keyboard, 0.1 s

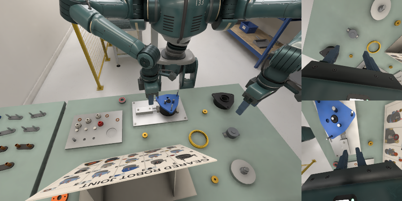R -7 456 397, 1 100 -1, 17 -1 -99, 24. L 365 419 322, 1 100 1, -88 1 -47, 73. Base. Camera 605, -1 76 65, 100 1 0

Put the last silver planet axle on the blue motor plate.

R> a22 f4 s8
